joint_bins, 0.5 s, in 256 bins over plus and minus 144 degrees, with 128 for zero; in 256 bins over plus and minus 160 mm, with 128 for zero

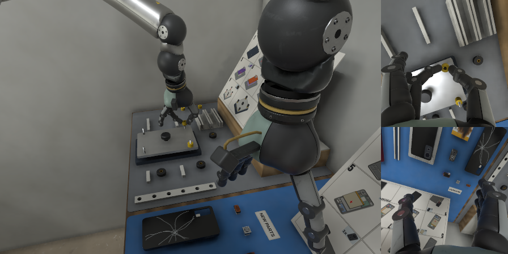R joints 119 46 -124 133 -68 7 81, 398 -220 193, 0 0 -100, 0 100 0, 126, tips 0 -75 145, 23 74 147, 0 74 147, -23 74 147. L joints 96 33 -121 104 -68 -18 -69, 540 236 72, 22 19 -95, 66 -75 0, 11, tips 0 17 145, 23 -78 145, 0 -12 146, -23 -78 145. Torso joints 762. Base. Camera 188 -349 464, 46 71 -53, 82 -57 -5

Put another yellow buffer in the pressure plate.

128 128 128 128 128 128 128 255 128 128 128 128 128 128 128 128 128 128 128 128 127 128 128 127 129 127 127 0 128 128 128 128 128 128 128 128 128 128 128 128 128 128 128 128
